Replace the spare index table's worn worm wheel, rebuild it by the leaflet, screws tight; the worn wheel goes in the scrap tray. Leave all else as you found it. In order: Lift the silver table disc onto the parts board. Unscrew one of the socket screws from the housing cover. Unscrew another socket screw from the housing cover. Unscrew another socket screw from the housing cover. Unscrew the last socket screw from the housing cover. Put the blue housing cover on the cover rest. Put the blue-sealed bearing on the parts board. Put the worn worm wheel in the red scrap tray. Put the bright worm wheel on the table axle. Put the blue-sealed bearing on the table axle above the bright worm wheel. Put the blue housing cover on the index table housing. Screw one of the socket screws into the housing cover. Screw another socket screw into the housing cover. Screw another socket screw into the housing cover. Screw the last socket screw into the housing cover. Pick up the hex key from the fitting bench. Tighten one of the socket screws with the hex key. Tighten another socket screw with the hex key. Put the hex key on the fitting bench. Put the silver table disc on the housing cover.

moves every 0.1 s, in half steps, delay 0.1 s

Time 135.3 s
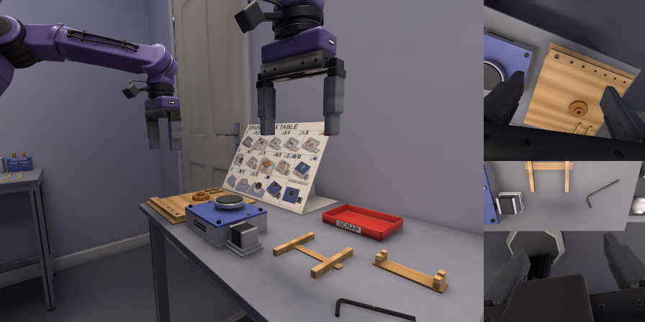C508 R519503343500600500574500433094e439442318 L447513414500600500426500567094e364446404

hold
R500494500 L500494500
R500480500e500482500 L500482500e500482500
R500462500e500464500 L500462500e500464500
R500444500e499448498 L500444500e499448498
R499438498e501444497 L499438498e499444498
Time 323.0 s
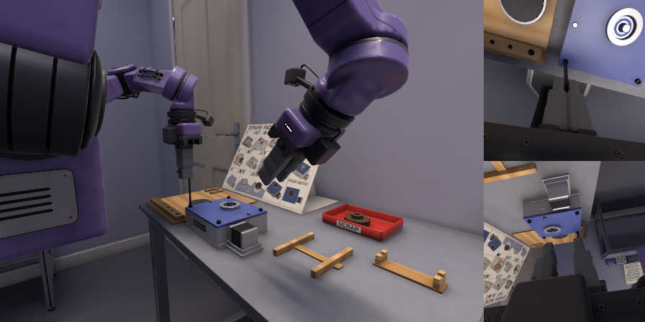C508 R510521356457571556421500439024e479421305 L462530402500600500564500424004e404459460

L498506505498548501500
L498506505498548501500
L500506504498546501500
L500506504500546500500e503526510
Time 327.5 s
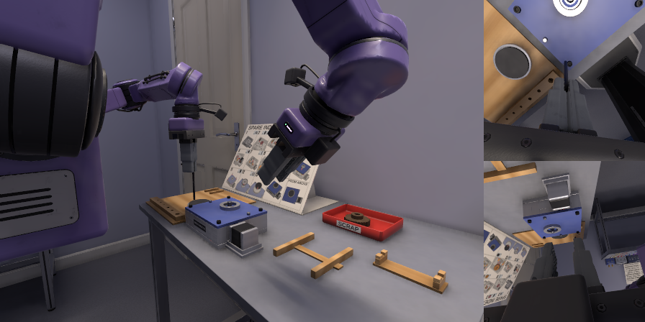C508 R510521356457571556421500439024e479422305 L465526406499600500479500402004e404469464

L560492534501382497500e516464478
L560494534501382497500e518466477
L560494534501382497500e518464475
L559494535500382500500e521464471
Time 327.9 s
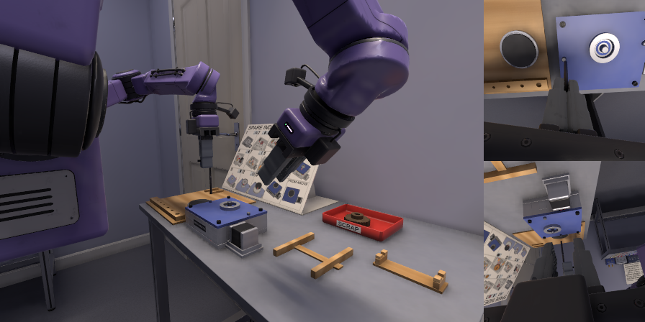C508 R510521356457571556421500439024e479422305 L476525412500600500547500412004e407462460

L561494536500382500500e524464467
L558494533500388500500e524466467
L542496523502420499500e518476477
hold
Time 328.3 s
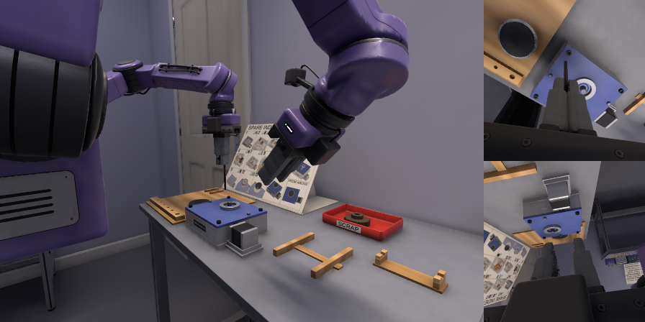C508 R510521356457571556421500439024e479422305 L486524418500600499592500460004e411456455

hold
hold
hold
L500498500500500500500
L500510500500504500500
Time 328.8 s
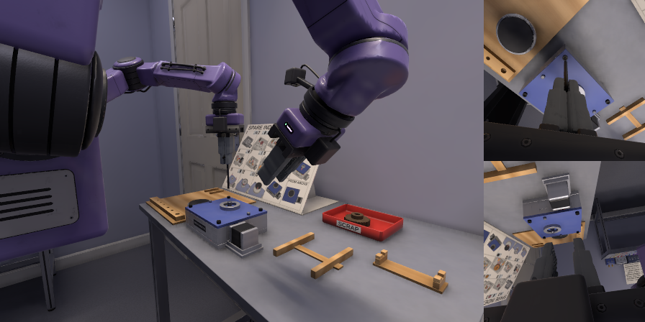C508 R510521356457571556421500439024e479422305 L487524419500600500596500471004e412455454

L498528501500510500500
L496540500500518500500
L496538502500520500500
L498524501500526500500
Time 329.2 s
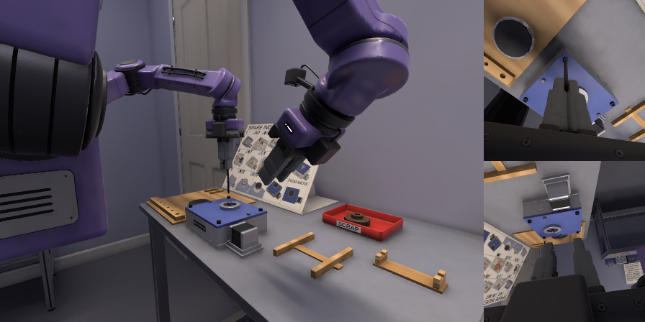C508 R510521356457571556421500439024e479422305 L487528419500600500594500465004e413456454

L498512501500534500500
L496506502500542500500
L496506502500546500500
L497504504500548500500e498524513
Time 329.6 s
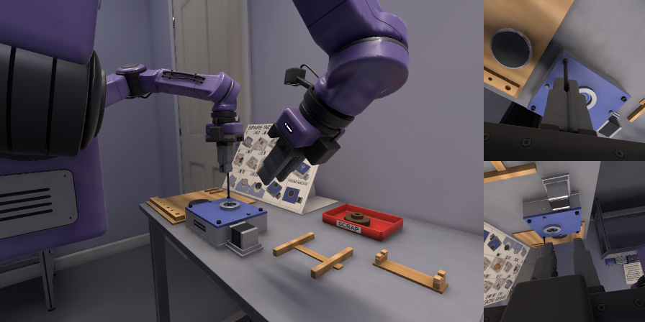C508 R510521356457571556421500439024e479422305 L486530419500600501585500447004e413459456

L497500504500546500500
L497500504500546500500
L497500504500546500500
L497500504500548500500
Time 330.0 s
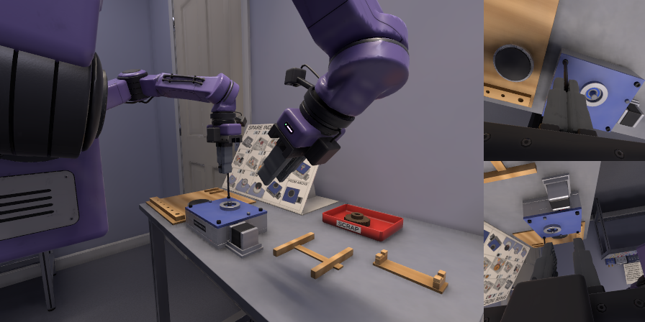C508 R510521356457571556421500439024e479422305 L486530419500600500567500426004e412463458

L497500504500548500500
L497500504500548500500e498520510
L497500504500548500500
L499500503500544500500
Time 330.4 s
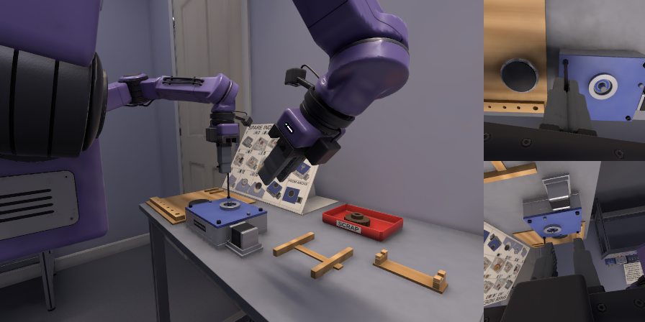C508 R510521356457571556421500439024e479422305 L486530420500600500545500411004e412465459

L499500503500534500500
L499500503500526500500
L499500503500520500500
L498500501500518500500
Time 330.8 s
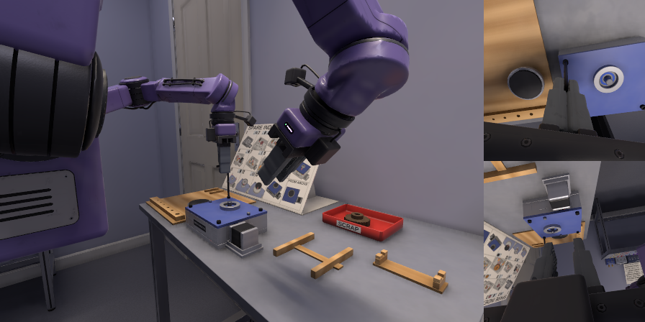C508 R510521356457571556421500439024e479422305 L486530420500600500528500404004e412467460

L500500500500518500500
L500500500500518500500
L501500502500520500500
L499500503500520500500e498514505
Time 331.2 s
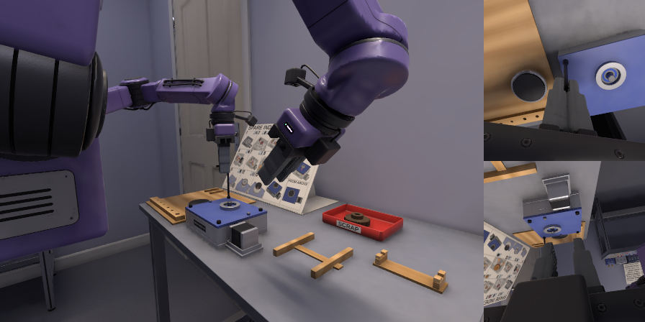C508 R510521356457571556421500439024e479422305 L485530420500600501519501402004e412468460

L499500503500518500500
L500500500500498500500
hold
hold
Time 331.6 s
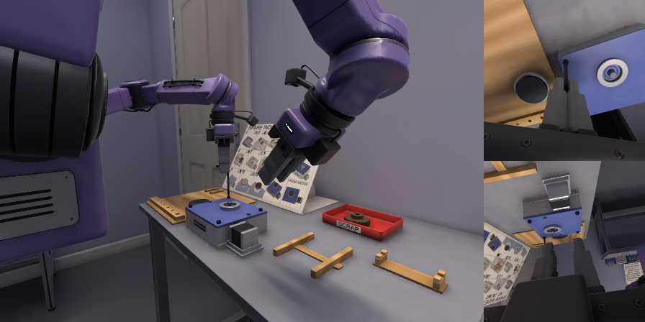C508 R510521356457571556421500439024e479422305 L485530421500600501515501401004e412470461

hold
hold
L500500500500490500500
L500500500500480500500
L501500497500472500500
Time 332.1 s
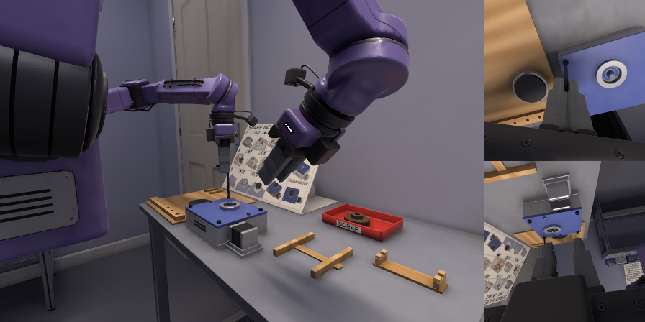C508 R510521356457571556421500439024e479422305 L486530421500600500517500402004e412469461

L501498497500472500500
L501488497500480500500
L500478500
L500480500
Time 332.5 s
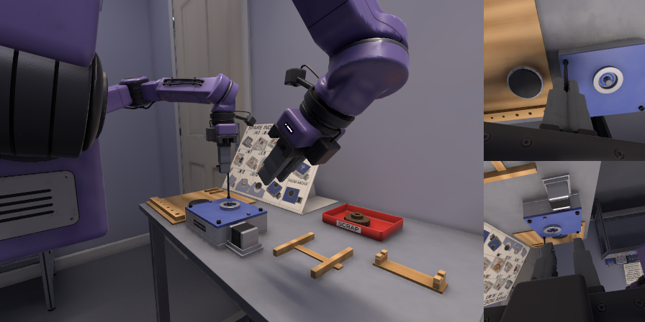C508 R510521356457571556421500439024e479422305 L486530420500600500532500405004e412467460

hold
hold
L500498500
hold
hold
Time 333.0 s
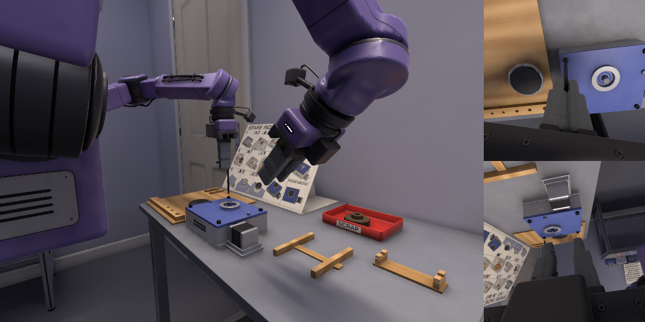C508 R510521356457571556421500439024e479422305 L486527420500600500533500406004e412465459

hold
L520492474500470500500
L541484445500440500500
L560482421500418500500
L567486411500412500500e573460424
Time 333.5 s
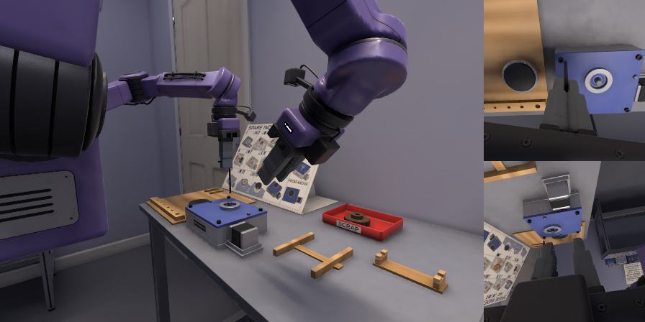C508 R510521356457571556421500439024e479422305 L488526417500600500546500411004e415463456

L568492410499412498500
L567494411499412498500
L565496412499412498500
L562494416499416498500
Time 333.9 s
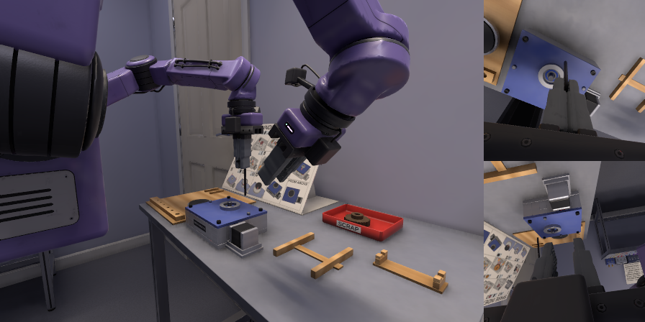C508 R510521356457571556421500439024e479422305 L500524402499600500584501446004e427456442

L545496438499440498500
hold
L507498492
L501498502500498500500
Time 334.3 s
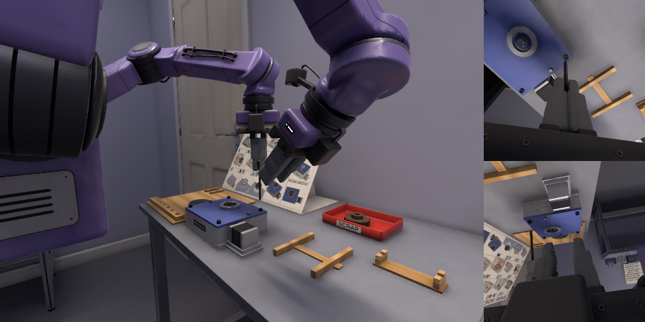C508 R510521355457571556421500439024e479422305 L508524391500600500598500481004e435453429

hold
hold
hold
L498520501500508500500
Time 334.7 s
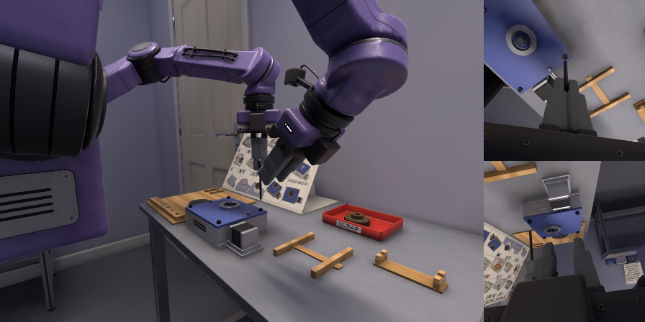C508 R510521356457571556421500439024e479422305 L508524391500600500598500482004e435453429

L496538505500514500500
L496544505500520500500e508526516
L499532503500522500500e506524515
L498516501500530500500e504522516
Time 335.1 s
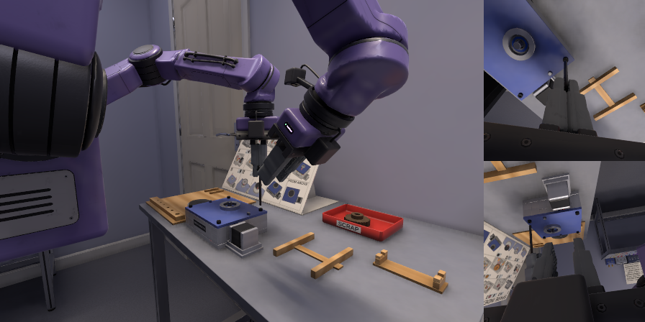C508 R510521356457571556421500439024e479422305 L508528391500600500597500476004e436455430

L496508502500538500500
L496506502500544500500
L496506502500546500500
L496506502500548500500
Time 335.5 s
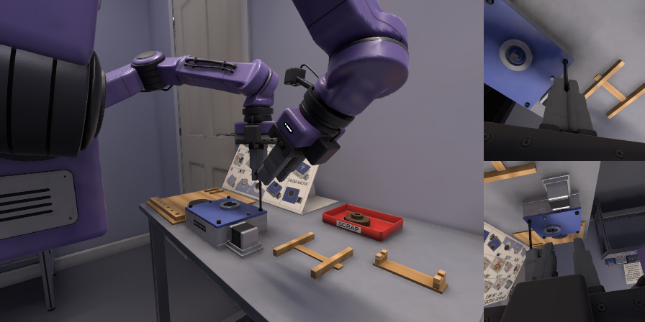C508 R510521356457571556421500439024e479422305 L508530391500600500590500457004e436458433

L496502502500548500500
L496502502500548500500
L497502504500548500500
L497502504498548501500
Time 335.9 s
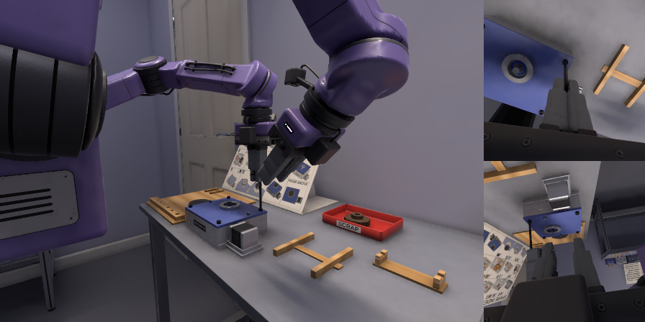C508 R510521356457571556421500439024e479422305 L507530392500600500575500434004e436461435

L497502504498546501500e501522515
L499502503500538500500
L499502503500530500500
L499502503500524500500
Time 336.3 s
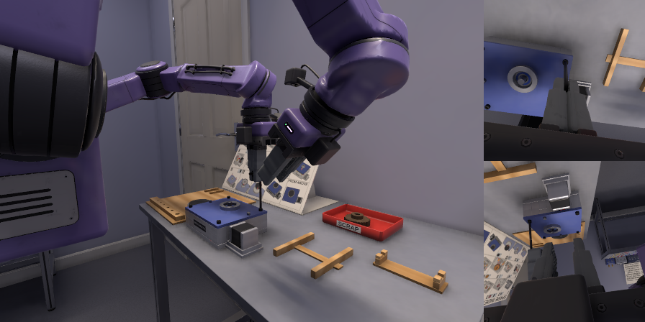C508 R510521356457571556421500439024e479422305 L507530392500600500557500418004e436463437

L499502503500520500500
L501502502500520500500
L501502502500518500500
L501502502500518500500
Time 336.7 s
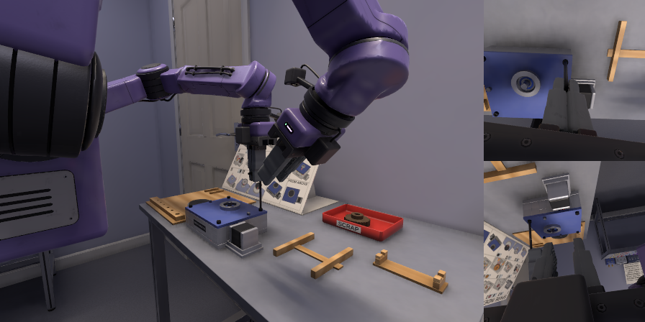C508 R510521356457571556421500439024e479422305 L506530392500600500547500412004e436464437

L499502503500518500500
L499502503500520500500
L501502502500520500500
L500500500500498500500
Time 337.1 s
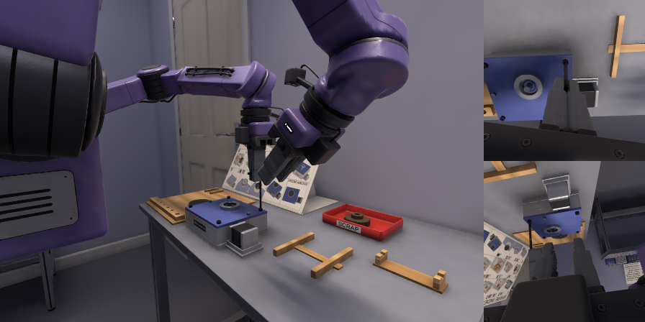C508 R510521356457571556421500439024e479422305 L506530392500600500539500408004e437465438

hold
hold
hold
hold
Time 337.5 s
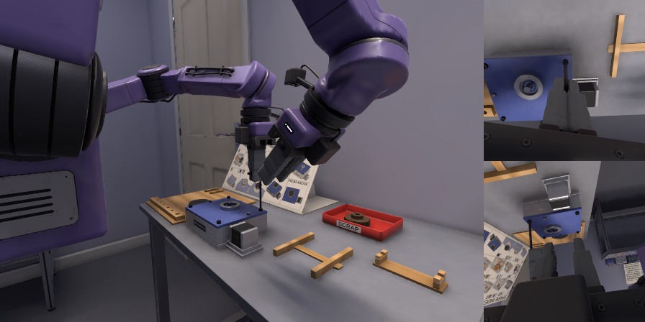C508 R510521356457571556421500439024e479422305 L506530392500600500540500408004e436465438

L500500500500490500500
L500500500500480500500
L502500499500472500500
L502498499500472500500
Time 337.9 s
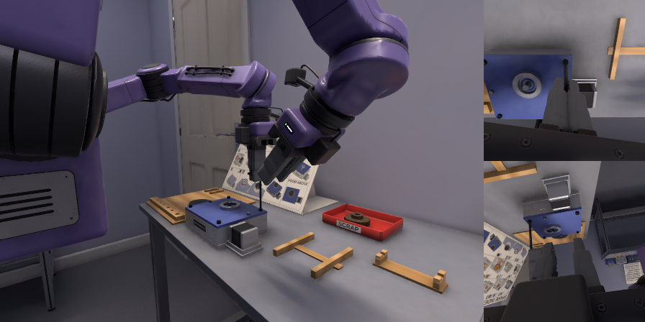C508 R510521356457571556421500439024e479422305 L506530392500600500546500411004e436464437

L502488499
L500480500500490500500
L500480500
hold
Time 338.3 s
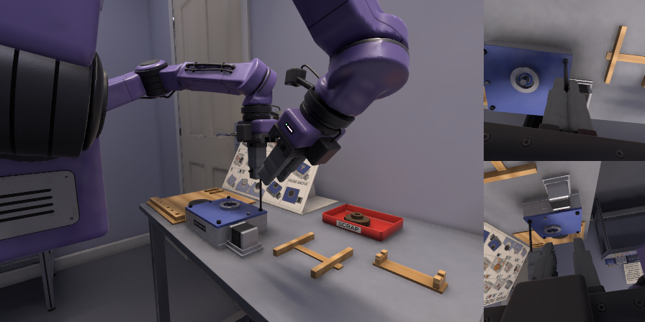C508 R510521356457571556421500439024e479422305 L507528392500600500555500417004e436462436

hold
hold
L494490476482498487500e481508533
R498502501 L487482453466496473500e462516561
L480478431451494462500
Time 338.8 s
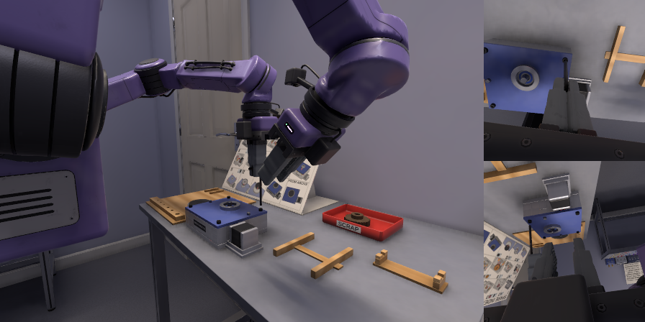C508 R510521356457571556421500439024e479422305 L507527391501600498556498417004e435462437

L477480426446494461500
L477484422444494462500
L476484420444494462500
L476482420444496462500e453558561
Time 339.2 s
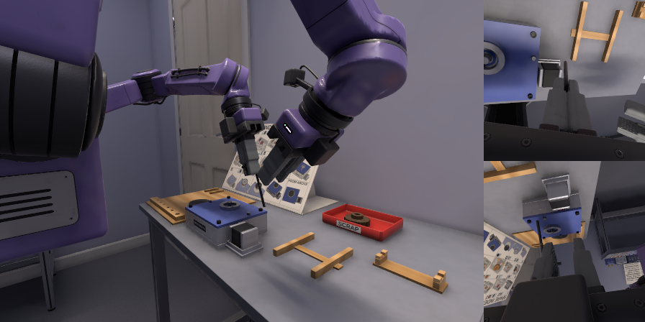C508 R510521356457571556421500439024e479422305 L503524380523593471554463425004e427466449

L476480424445496463500e459560551
L481484447459498474500e471548535
hold
R500500500
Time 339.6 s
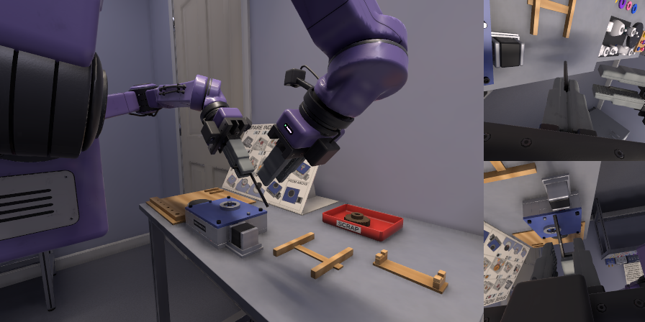C508 R510521356457571556421500439024e479422305 L500521367542573447545432442004e420475458

hold
hold
hold
R485522519
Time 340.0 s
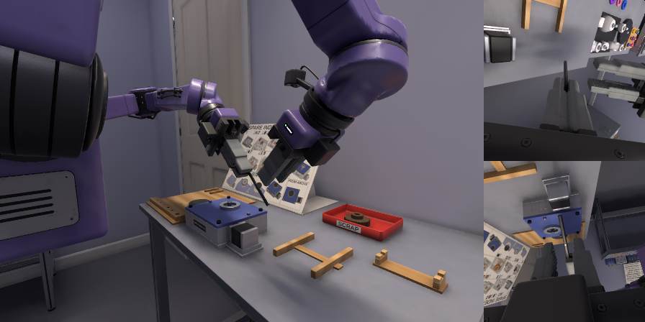C508 R510521356457571556421500439024e479422305 L499521366543571444544429444004e419476459

R474542536498500501500
R471550540e524510533
R478538532e518508527
R488520515500502500500e510504515
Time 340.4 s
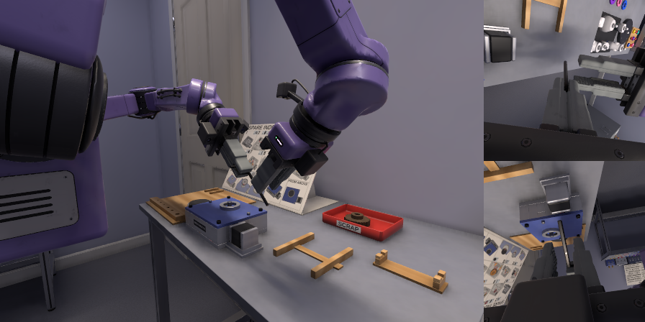C508 R507526360456571555421499438024e481423308 L499521366543571444544429444004e419476459

R494508505e503502505
hold
hold
hold
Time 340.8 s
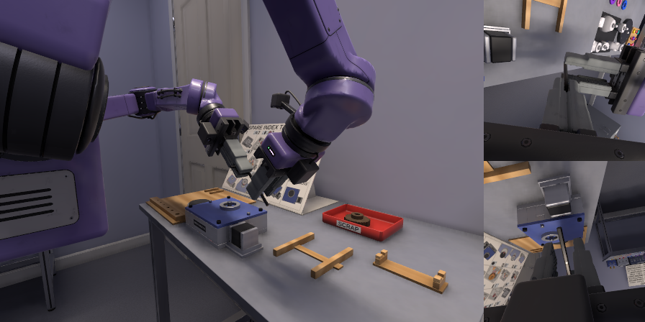C508 R505529362457571555421499439024e482423310 L499521366543571444544429444004e419476459

R500500500500500500476
hold
hold
hold
